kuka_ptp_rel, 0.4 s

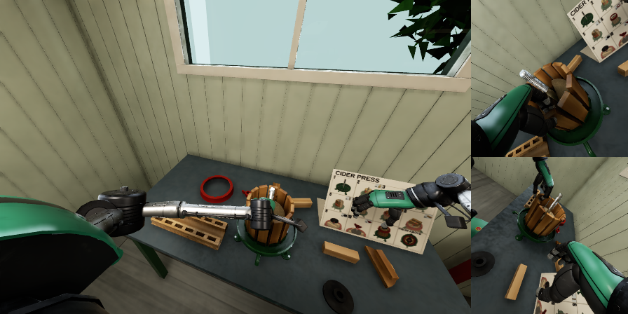R joints 55 32 -40 46 86 -84 -83, 563 -265 271, 0 0 -100, 13 99 0, 65, tips 15 6 124, 21 87 126, 4 87 126, -13 87 122, -27 89 109. L joints 44 37 -75 111 13 -80 77, 440 67 233, 4 1 -100, -100 -7 -4, 9, tips 14 -34 124, 23 -57 125, 6 -57 126, -10 -43 56, -22 -41 51. Torso joints 434. Base. Camera 82 35 770, 75 32 -58, 39 -92 0

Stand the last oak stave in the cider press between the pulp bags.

R: PTP_REL {A1 0.02, A2 -0.02, A3 -0.01, A4 -0.06, A5 0.00, A6 0.00, A7 -0.02}
R: GRIP(64.8)
L: GRIP(12.9)
L: SET_thumb({thumb_x -2.1, thumb_y 22.4, thumb_z 7.4})
L: SET_index({index_x 1.4, index_y -13.0, index_z 4.2})
L: SET_middle({middle_x 0.7, middle_y -14.2, middle_z 5.9})
